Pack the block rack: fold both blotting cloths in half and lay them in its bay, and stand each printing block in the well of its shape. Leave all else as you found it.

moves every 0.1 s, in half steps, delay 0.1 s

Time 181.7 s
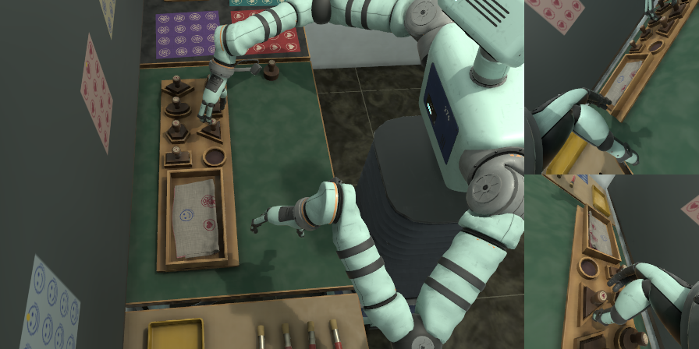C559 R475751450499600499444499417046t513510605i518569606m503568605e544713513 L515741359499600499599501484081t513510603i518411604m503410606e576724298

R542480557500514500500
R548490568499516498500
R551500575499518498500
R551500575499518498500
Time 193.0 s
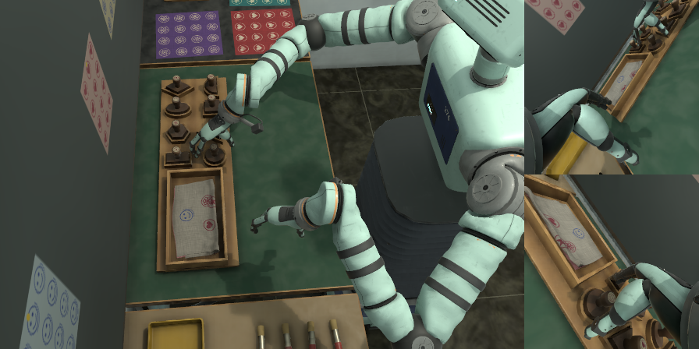C559 R474759425499600499406499466080t513490603i517587605m503589606e539720495 L515741359499600499599501484081t513510603i518411604m503410606e576724298

hold
hold
hold
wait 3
R501490502
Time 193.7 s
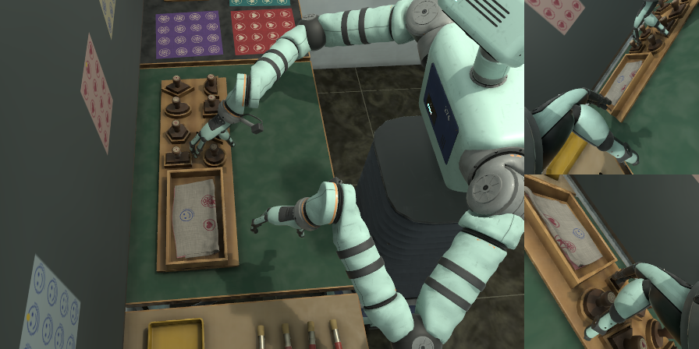C559 R474759425499600499406499466080t513489603i518589604m503589606e539720495 L515741359499600499599501484081t513510603i518411604m503410606e576724298

R503482501
R504474501
R504468501
R510464503
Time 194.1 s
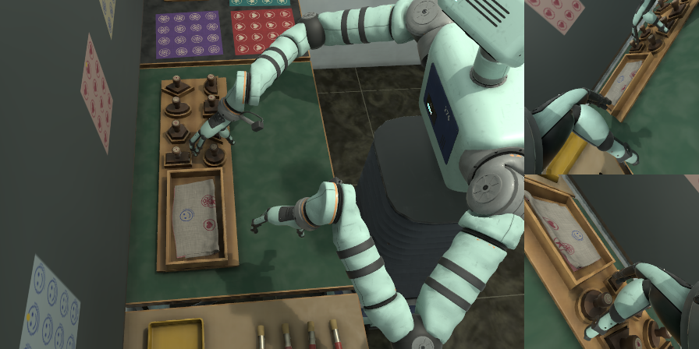C559 R474756425499600499406499466080t513489603i518589604m503589606e538719496 L515741359499600499599501484081t513510603i518411604m503410606e576724298

R517462507
R527462511
R538464516
R548466521
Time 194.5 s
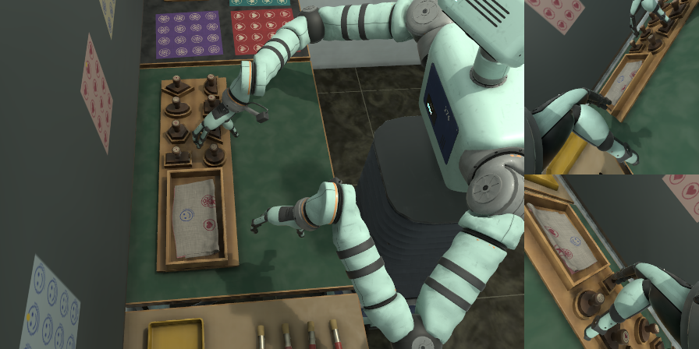C559 R478749426499600499406499466080t513489603i518589604m503590606e538716499 L515741359499600499599501484081t513510603i518411604m503410606e576724298

R553470523
R558474526502500499500
R563478528
R563478528
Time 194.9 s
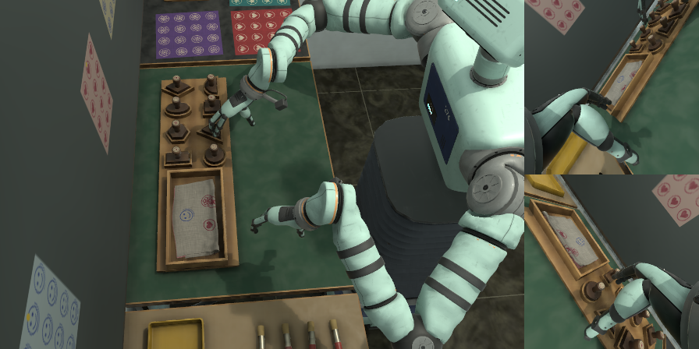C559 R489742431498600499406498466080t513489603i518589604m503590606e541713507 L515741359499600499599501484081t513510603i518411604m503410606e576724298

R561480527
R551482524
R539484520
R526490512
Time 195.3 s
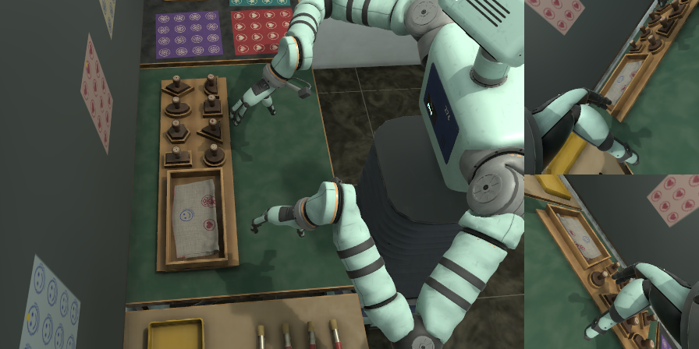C559 R501738437498600499406498466080t513489603i518589604m503590606e545710516 L515740359499600499599501484081t513510603i518411604m503410606e576724298

R515494505
hold
hold
hold
